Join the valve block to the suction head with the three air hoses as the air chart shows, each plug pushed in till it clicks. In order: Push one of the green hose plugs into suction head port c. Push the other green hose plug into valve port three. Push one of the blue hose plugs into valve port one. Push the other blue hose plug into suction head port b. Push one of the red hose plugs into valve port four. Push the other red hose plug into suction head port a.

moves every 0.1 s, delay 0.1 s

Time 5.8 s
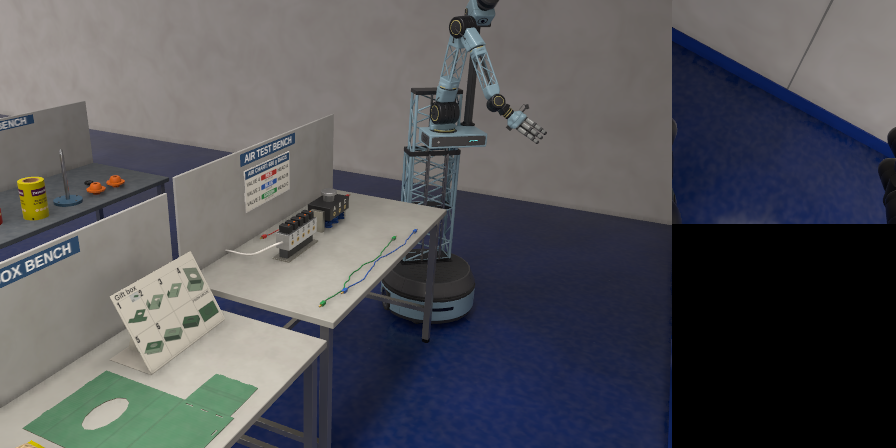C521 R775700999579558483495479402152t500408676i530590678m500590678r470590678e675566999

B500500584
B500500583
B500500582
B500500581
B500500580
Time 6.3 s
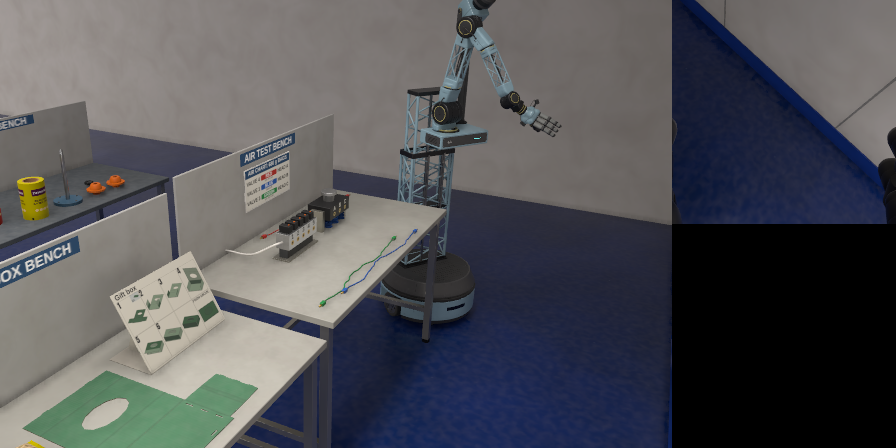C521 R798700999581558506522479405152t500408676i530590678m500590678r470590678e685566999

B500500578
B500500575
B500500572
B500500570
B500500568
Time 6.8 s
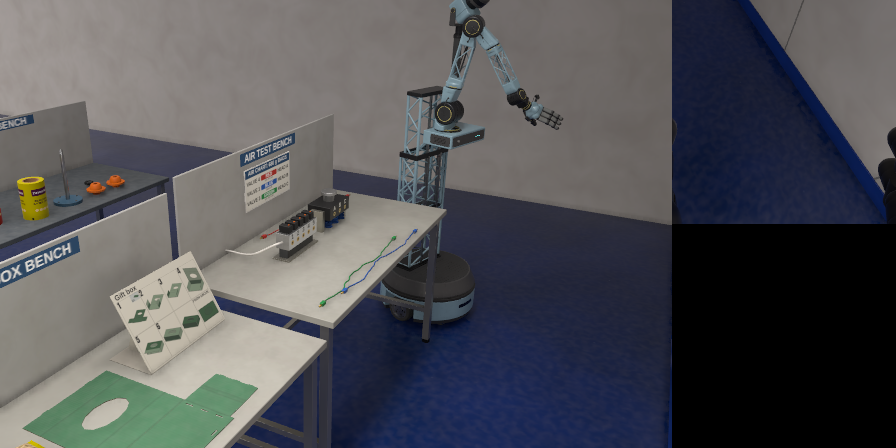C521 R811700999575558530550479416152t500408676i530590678m500590678r470590678e692566999

B500500565
B500500561
B500500557
B500500554
B500500550
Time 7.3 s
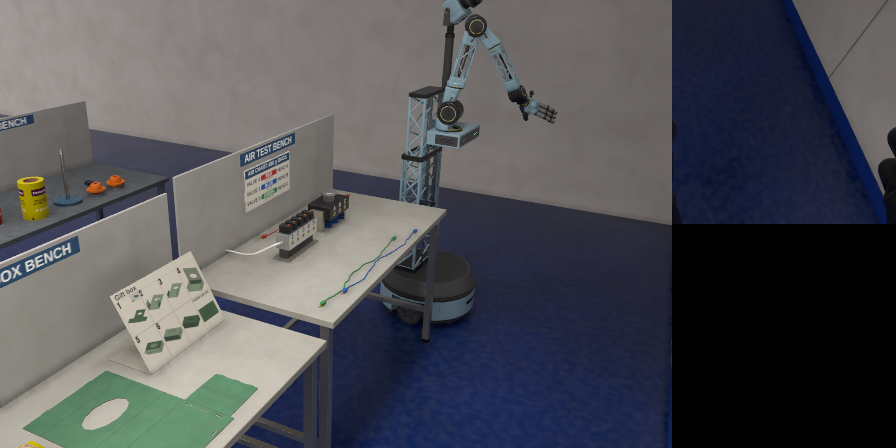C521 R811700999566558547568479430152t500408676i530590678m500590678r470590678e696566999

B500500546
R500500499 B500500542
B500500538
B500500534
B500500529
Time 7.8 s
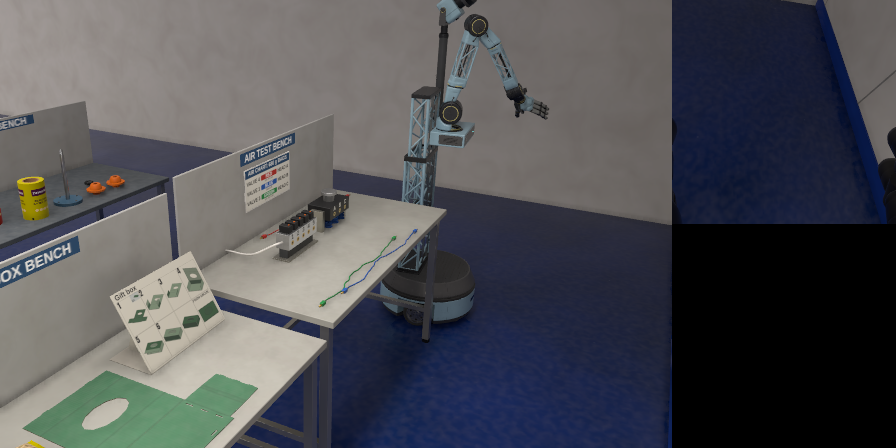C521 R806700999558558557579479442152t500408676i530590678m500590678r470590678e698566999

R500499499 B500500525
B500500520
B500500516
R500500499 B500500511
B500500506
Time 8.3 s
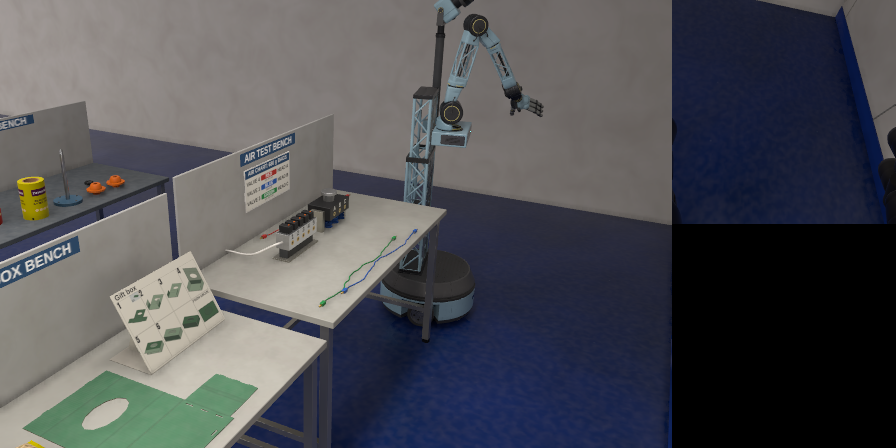C521 R802700999553558562583479449152t500408676i530590678m500590678r470590678e698566999

B501500501
B504500496
B510500490
B516500483
B521500478
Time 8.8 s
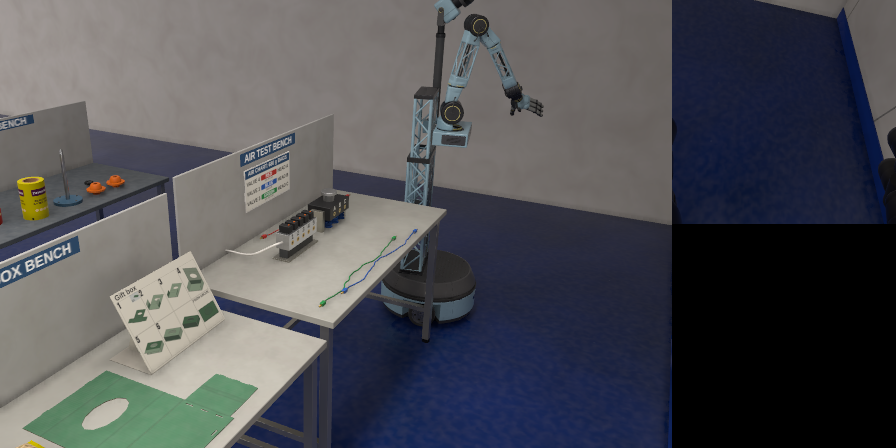C521 R804700999553558562583479449152t500408676i530590678m500590678r470590678e700566999

R501501499 B527499473
R500500499 B532499467
B537499463
R501500499 B542498459
B547498454
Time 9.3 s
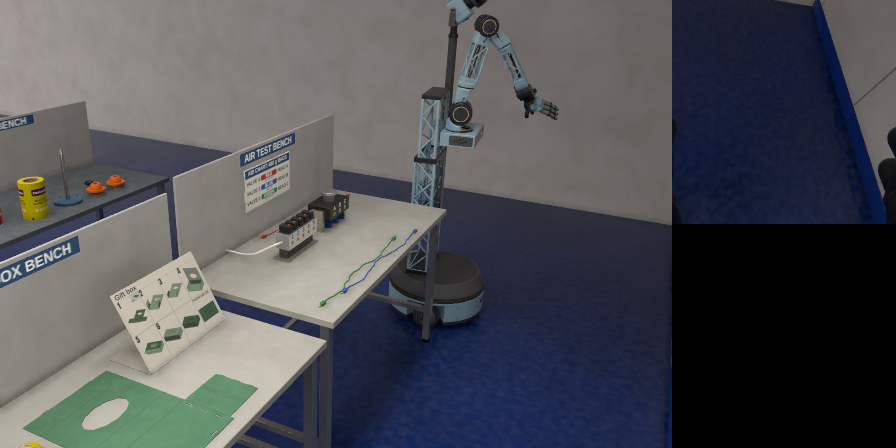C521 R823700999559558556578479441152t500408676i530590678m500590678r470590678e714566999

B552498450
B556497446
R500500499 B560497441
B563496439
B566496435
